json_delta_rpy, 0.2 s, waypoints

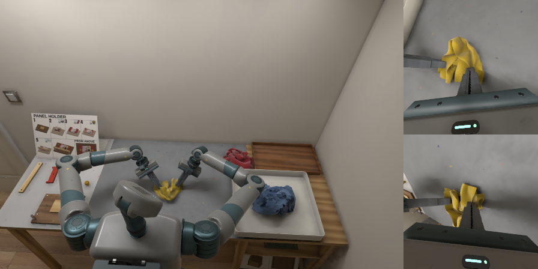R 543 -65 37, -25 50 -83, -15 -87 -47, 3. L 524 44 33, -25 -47 -85, -54 79 -28, 2. Base. Camera -354 -232 1349, 71 2 -70, 5 -100 2

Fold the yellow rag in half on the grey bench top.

{"right": {"position": {"x": -0.5, "y": -2.7, "z": 8.2}, "rotation": {"roll": -1.8, "pitch": 0.4, "yaw": -2.5}, "grip": 0.04}, "left": {"position": {"x": 0.9, "y": 4.0, "z": 9.2}, "rotation": {"roll": 1.8, "pitch": 0.4, "yaw": 2.5}, "grip": 0.00}}
